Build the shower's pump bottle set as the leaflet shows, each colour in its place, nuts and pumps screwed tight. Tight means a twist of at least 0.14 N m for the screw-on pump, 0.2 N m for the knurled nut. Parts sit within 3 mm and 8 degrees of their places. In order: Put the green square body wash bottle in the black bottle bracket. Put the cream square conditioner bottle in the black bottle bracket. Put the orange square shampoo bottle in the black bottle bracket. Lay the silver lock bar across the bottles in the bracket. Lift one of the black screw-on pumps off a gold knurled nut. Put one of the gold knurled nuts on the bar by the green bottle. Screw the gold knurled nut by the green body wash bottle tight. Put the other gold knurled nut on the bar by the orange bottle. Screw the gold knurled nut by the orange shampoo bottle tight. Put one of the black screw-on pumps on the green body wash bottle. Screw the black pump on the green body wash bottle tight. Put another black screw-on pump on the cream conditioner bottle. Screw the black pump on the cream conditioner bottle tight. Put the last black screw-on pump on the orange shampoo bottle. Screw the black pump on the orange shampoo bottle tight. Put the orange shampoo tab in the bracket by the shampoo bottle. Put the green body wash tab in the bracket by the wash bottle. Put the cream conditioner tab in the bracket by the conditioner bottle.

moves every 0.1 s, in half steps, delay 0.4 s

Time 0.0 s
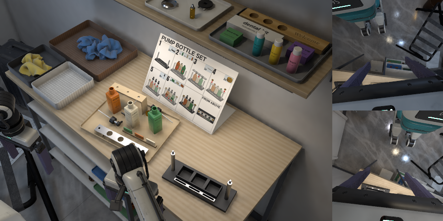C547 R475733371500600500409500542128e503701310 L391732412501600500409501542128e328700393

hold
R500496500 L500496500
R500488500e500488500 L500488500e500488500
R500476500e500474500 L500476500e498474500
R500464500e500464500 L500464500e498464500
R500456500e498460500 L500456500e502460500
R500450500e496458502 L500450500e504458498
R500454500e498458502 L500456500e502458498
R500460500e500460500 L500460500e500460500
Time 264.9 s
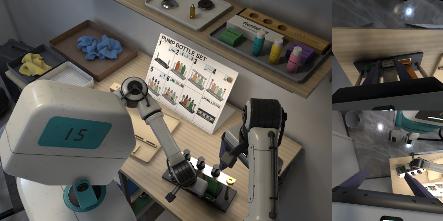C547 R544691367500600500445500583128e534658300 L521798425518594528416500554051e470703460

L463426438
L463430434
L469444444
L476462463
L487482481
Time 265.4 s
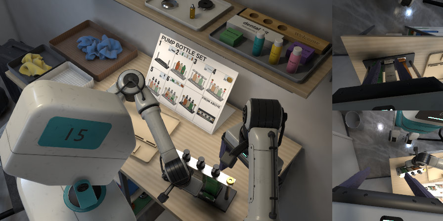C547 R544691367500600500445501583128e534658300 L514779413519594528416501554051e470690457

hold
L500500500
hold
hold
hold
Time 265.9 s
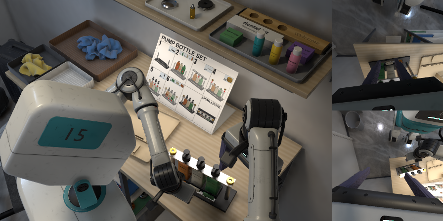C547 R544691367500600500445501583128e534658300 L508770404519594528416500554051e472685452

L500500500
hold
hold
hold
hold
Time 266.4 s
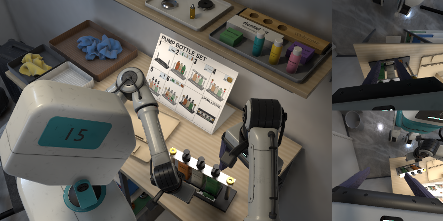C547 R544691367500600500445500583128e534658300 L508770404518594528416500554051e472685452

hold
hold
hold
hold
hold
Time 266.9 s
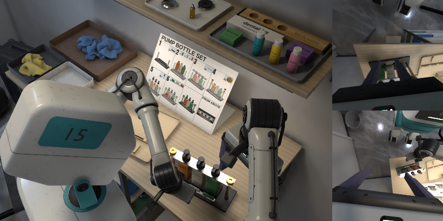C547 R544691367500600500445500583128e534658300 L508770404518594528416500554051e472685452

hold
hold
hold
hold
hold
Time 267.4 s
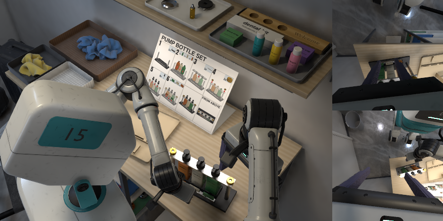C547 R544691367500600500445500583128e534658300 L508770404518594528416500554051e472685452

done
